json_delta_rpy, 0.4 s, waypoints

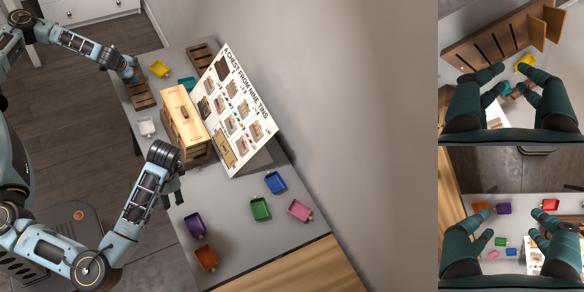R 474 -277 290, 0 0 -100, 0 100 0, 60, tips 19 -38 131, 19 38 131, -19 38 131, -19 -38 131. L 558 324 126, 43 30 -85, 28 86 44, 18, tips 19 17 131, 19 -17 131, -19 -17 131, -19 17 131. Base. Camera 341 -724 1352, 27 43 -86, 91 -41 8

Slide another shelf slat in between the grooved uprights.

{"right": {"position": {"x": 0.3, "y": 0.4, "z": 0.0}, "thumb": {"thumb_x": 0.0, "thumb_y": 0.5, "thumb_z": -0.2}, "index": {"index_x": 0.0, "index_y": -0.2, "index_z": 0.0}, "middle": {"middle_x": 0.0, "middle_y": -0.1, "middle_z": 0.0}, "ring": {"ring_x": 0.0, "ring_y": 0.2, "ring_z": 0.0}}, "left": {"position": {"x": 4.6, "y": 86.5, "z": -11.5}, "rotation": {"roll": -16.7, "pitch": 21.3, "yaw": 16.1}, "thumb": {"thumb_x": 0.0, "thumb_y": -0.5, "thumb_z": -0.5}, "middle": {"middle_x": 0.0, "middle_y": 0.0, "middle_z": 0.1}, "ring": {"ring_x": 0.0, "ring_y": -0.2, "ring_z": -0.1}}, "base": {"forward": 0.2, "left": 0.0, "turn_left": 0.0}}
